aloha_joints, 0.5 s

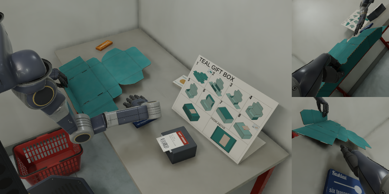R joints -7 26 28 63 39 -90 -95, 508 -125 803, 6 23 -97, 25 94 24, 28, tips 55 104 74, 26 141 100, 4 153 102, -17 145 97, -40 123 85. L joints -9 -36 38 101 99 -52 -102, 327 276 831, 51 -15 -85, -74 43 -52, 0, tips 16 -43 124, 21 -56 126, 4 -52 125, -12 -47 120, -27 -50 109. Torso joints 633. Base. Camera -60 -914 1774, 47 59 -66, 78 -62 0
[-0.149, -0.636, 0.666, 1.768, 1.728, -0.901, -1.788, 0.00, 0.016, -0.043, 0.124, 0.021, -0.056, 0.126, 0.004, -0.052, 0.125, -0.012, -0.047, 0.120, -0.027, -0.050, 0.109, -0.119, 0.459, 0.491, 1.095, 0.677, -1.570, -1.652, 0.30, 0.055, 0.104, 0.074, 0.026, 0.141, 0.100, 0.004, 0.153, 0.102, -0.017, 0.145, 0.097, -0.040, 0.123, 0.085, 0.633, 0.000, 0.000, 0.000]

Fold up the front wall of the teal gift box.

[-0.153, -0.635, 0.666, 1.767, 1.722, -0.899, -1.786, 0.00, 0.012, -0.080, 0.101, 0.019, -0.024, 0.108, 0.005, -0.045, 0.121, -0.011, -0.045, 0.119, -0.027, -0.051, 0.109, -0.111, 0.543, 0.468, 0.916, 0.641, -1.478, -1.692, 0.29, 0.055, 0.104, 0.074, 0.026, 0.143, 0.097, 0.004, 0.153, 0.102, -0.018, 0.145, 0.097, -0.040, 0.123, 0.085, 0.633, 0.000, 0.000, 0.000]
